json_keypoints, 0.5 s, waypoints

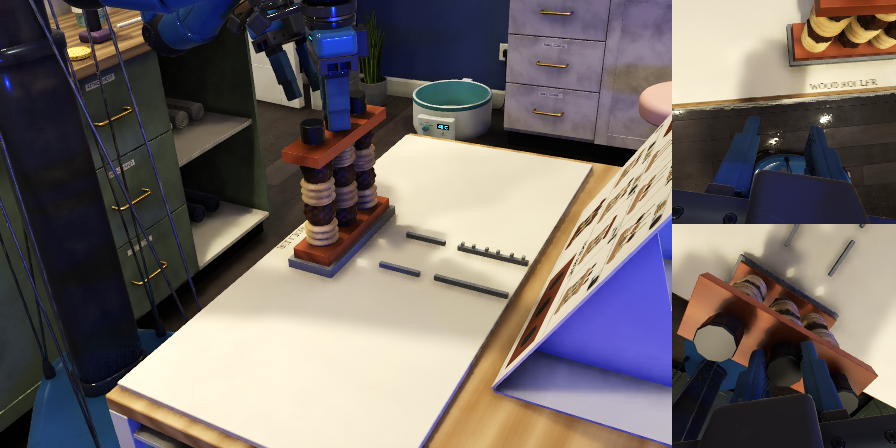R 608 129 202, 0 0 -100, 84 -55 0, 30. L 446 218 182, 42 0 -91, 0 -100 0, 41. Base. Camera 1271 -483 559, -64 58 -50, 70 71 -7
{"right": {"points": [608.6, 129.5, 322.1, 587.2, 143.0, 202.1, 629.5, 115.5, 202.1]}, "left": {"points": [395.1, 218.2, 290.7, 445.8, 187.6, 181.9, 445.5, 249.0, 181.8]}, "base": [0.0, 0.0, 0.000]}

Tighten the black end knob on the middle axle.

{"right": {"points": [609.4, 129.6, 322.6, 610.8, 153.3, 202.5, 606.8, 105.5, 202.6]}, "left": {"points": [395.3, 218.1, 290.9, 446.0, 187.7, 182.0, 445.6, 249.2, 182.0]}, "base": [0.1, 0.0, 0.000]}
